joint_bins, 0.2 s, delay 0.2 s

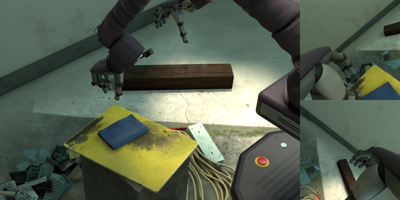R joints -55 79 -43 84 18 8 26, 678 53 548, 0 0 -100, 100 0 0, 114, tips 15 -24 137, 21 109 141, 4 109 141, -13 110 136, -28 111 118. L joints 2 46 -36 95 90 23 -110, 586 398 523, 0 0 -100, -100 5 0, 34, tips 15 -17 140, 24 -67 140, 6 -66 140, -9 -33 70, -22 -32 63. Torso joints 280. Camera -376 1109 1524, 56 -51 -66, -67 -74 0

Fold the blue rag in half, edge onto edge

done
